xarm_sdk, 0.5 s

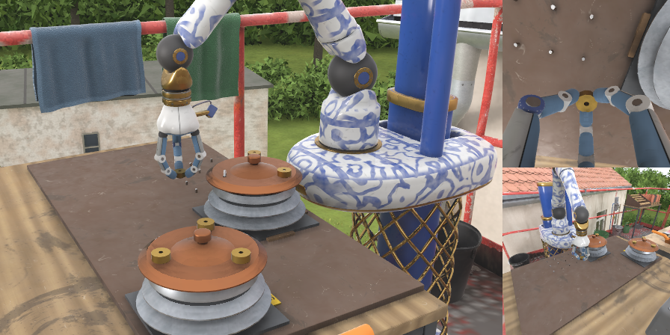R 476 -49 879, 0 0 -100, 31 95 0, 21, tips 0 -19 146, 17 9 146, -16 9 146. Base. Camera 955 1092 1361, -46 -81 -36, -87 50 0
arm.set_servo_cartesian([476.1, -48.9, 878.8, 180.0, -0.1, 162.0])
arm.set_gripper_position(127)
arm.move_thumb(0.0, -18.5, 145.8)
arm.move_index(16.9, 9.0, 145.8)
arm.move_middle(-15.7, 9.0, 146.4)
base.move(0.0, 0.0, 0.0)

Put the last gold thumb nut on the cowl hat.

arm.set_servo_cartesian([463.1, 38.6, 950.6, 180.3, -0.3, 216.9])
arm.set_gripper_position(39)
arm.move_thumb(0.0, -7.1, 140.3)
arm.move_index(1.3, 1.5, 138.2)
arm.move_middle(0.5, -0.5, 137.1)
base.move(0.0, -0.1, 0.0)
